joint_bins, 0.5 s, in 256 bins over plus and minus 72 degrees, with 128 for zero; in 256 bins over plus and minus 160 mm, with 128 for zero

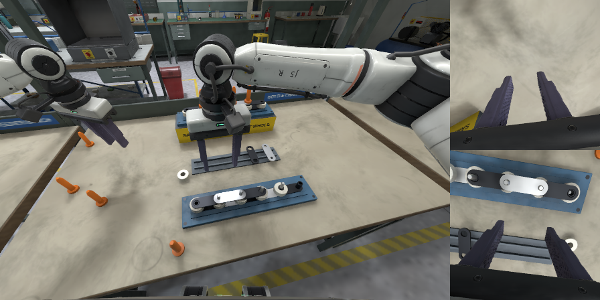R joints 100 11 -89 92 -80 93 -110, 416 13 118, -1 -1 -100, -20 98 -1, 70. L joints 94 62 -85 95 86 -90 21, 517 362 107, 17 1 -98, 20 98 5, 41. Torso joints 331. Base. Camera 150 0 450, 69 0 -72, 0 -100 0

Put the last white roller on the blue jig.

124 94 125 86 124 125 119 128 125 128 131 100 123 132 126 79 128 128 128 128
